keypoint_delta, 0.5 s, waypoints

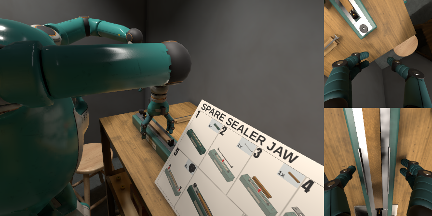R 2 445 712, 0 100 0, 88 0 48, 104, tips 0 -61 146, 12 59 147, -12 59 147. L -115 327 922, 0 100 0, -99 0 16, 40, tips 0 29 145, 12 -28 147, -12 -28 147. Base. Camera 486, 2 42 91, 100 -5 0

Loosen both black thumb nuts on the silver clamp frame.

R500500500522500512478500488t500513500i500487500m500487500 L500500500496500501505500499t500500500i500500500m500500500 B500500500
